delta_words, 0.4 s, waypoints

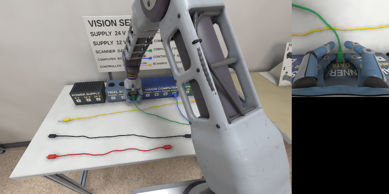R -75 504 522, -3 100 -7, -99 -4 -14, 22, tips 18 -20 146, 18 18 146, -18 20 146, -18 -20 146. Base. Head -7 43. Camera 1392, 0 68 73, 100 0 0

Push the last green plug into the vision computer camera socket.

R right 23 up 35 near 20 cw 1 open 8t500497500i500506500m500504500r500496500 B500500500 E500500
